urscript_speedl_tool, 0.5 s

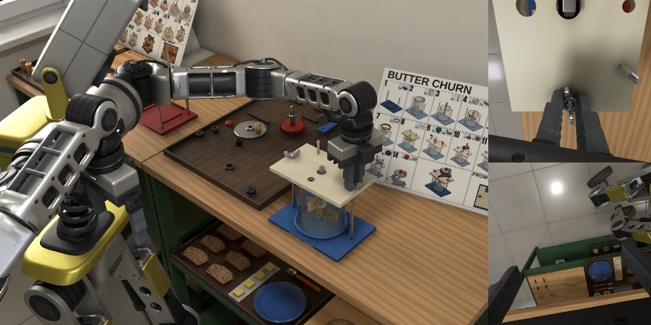R -259 637 747, 0 100 0, -71 0 70, 110. L 182 790 1011, 0 100 0, 86 0 51, 15. Base. Camera 970, -4 58 81, 100 7 0

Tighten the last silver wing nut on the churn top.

speedl(in_tool([0.000, 0.000, 0.000, 0.00, 0.00, 0.00]), a=5) # right
rq_move(0) # right
speedl(in_tool([0.000, 0.000, -0.004, 0.00, 0.00, 0.16]), a=5) # left
rq_move(255) # left
set_base([0.000, 0.000, 0.000])
